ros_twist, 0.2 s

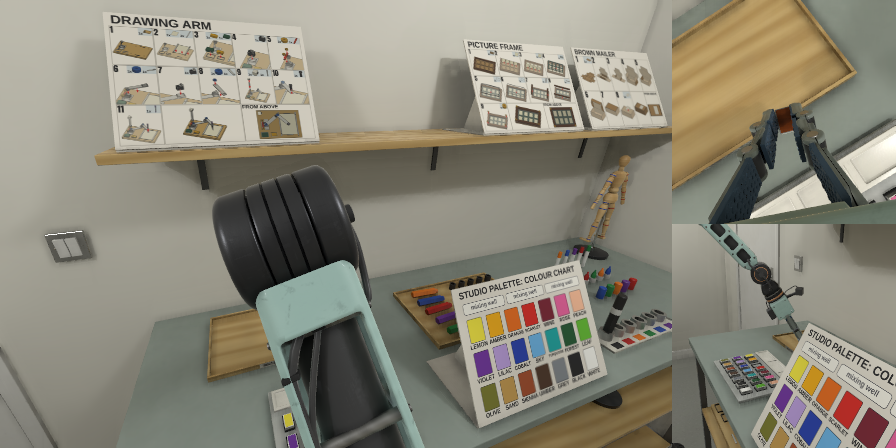R 610 -49 97, 49 -17 -85, -31 -95 1, 18. Base. Camera 8 105 666, 87 -30 -39, -33 -95 0

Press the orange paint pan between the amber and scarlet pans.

twist: {linear: {x: -0.216, y: 0.056, z: 0.007}, angular: {x: 0.01, y: 0.00, z: 0.42}}
gripper: {position: 0.008}
cmd_vel: {linear: {x: 0.000, y: 0.000}, angular: {z: 0.00}}
